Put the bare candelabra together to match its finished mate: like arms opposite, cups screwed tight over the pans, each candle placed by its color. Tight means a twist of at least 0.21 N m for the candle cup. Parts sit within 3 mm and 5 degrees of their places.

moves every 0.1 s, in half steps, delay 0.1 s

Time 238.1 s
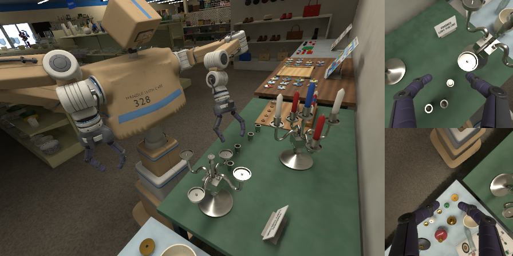C531 R423593359501600500599499513036t500473646i500526646e370514351 L527609407517586452405501468067t500542646i500458646e545535483

L552496582501478501500
L552504582501476499500
L549512582501474499500e515502562
L549516582500474500500e509492564
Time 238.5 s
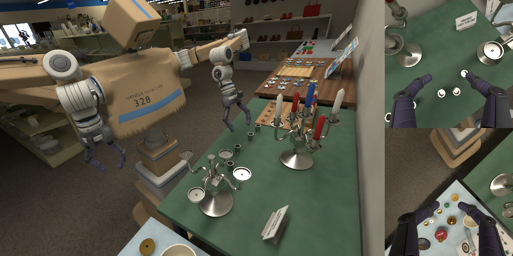C531 R423593359501600500599499513036t500473646i500526646e370514351 L539608424524586456412500453067t500542646i500458646e550535498

L551516584500474500500e506494567
L553516584501474499500
L551516581503474500500
L551516581501476501500
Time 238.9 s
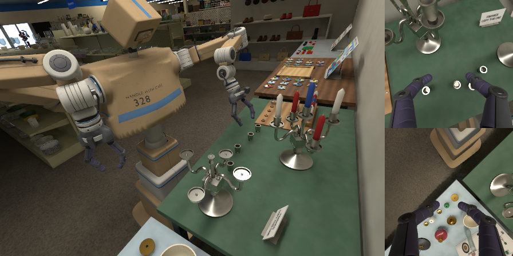C531 R423593359501600500599499513036t500473646i500526646e370513351 L550612441532586461422500437067t500542646i500458646e552535512

L551516581500476500500
L551516581500474500500
L549516582501474499500
L551514581501474499500
